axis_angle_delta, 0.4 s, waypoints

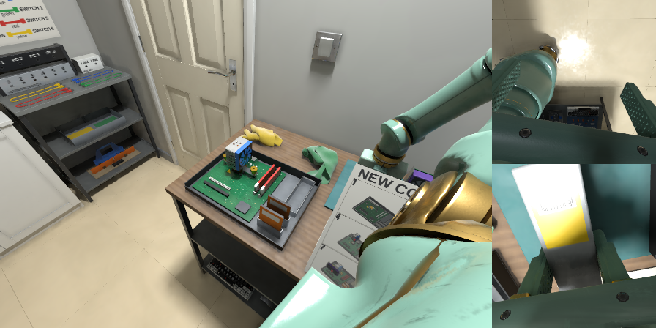R 194 -611 74, 0 0 -100, -98 -22 0, 40. L 222 518 219, 0 0 -100, 100 0 0, 110. Base. Head -41 43. Camera 126 -56 566, 55 -48 -68, -66 -75 0

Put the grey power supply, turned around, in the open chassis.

right position: 0.5 0.1 5.4; rotation: -0.01 -0.03 1.00 4.9; gripper: 3.0
left position: -0.1 0.1 -0.1; rotation: -0.94 -0.32 0.08 0.1
base: 0.0 0.0 0.0
